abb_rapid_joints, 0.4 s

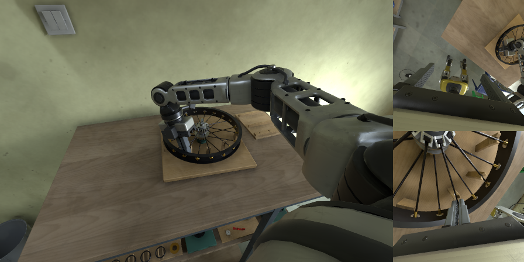R joints 80 43 -95 75 91 -97 100, 456 -295 78, -32 -10 -94, -87 -37 34, 4. L joints 135 12 -91 64 -52 115 -120, 399 48 510, 0 0 -100, 0 -100 0, 110. Torso joints 484. Base. Head -39 39. Camera 105 -54 509, 60 -49 -63, -63 -77 0
T_ROB_R: MoveAbsJ [80.5,42.9,-94.7,75.1,91.4,-96.6,100.0], vmax, fine, tool0;
T_ROB_R: g_MoveTo 4.4;
T_ROB_L: MoveAbsJ [134.7,11.7,-91.1,63.7,-51.8,114.9,-119.5], vmax, fine, tool0;
T_ROB_L: g_MoveTo 110.0;
Set_torso [484.5];
Set_base [0.0,0.0,0.0];
Set_head [-39.3,39.0];

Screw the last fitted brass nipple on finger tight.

T_ROB_R: MoveAbsJ [71.2,70.2,-88.2,107.0,77.9,-56.3,99.0], vmax, fine, tool0;
T_ROB_R: g_MoveTo 0.4;
T_ROB_L: MoveAbsJ [134.6,11.4,-91.2,63.0,-52.0,115.0,-120.0], vmax, fine, tool0;
Set_base [0.1,0.2,0.0];
Set_head [-39.2,39.0];
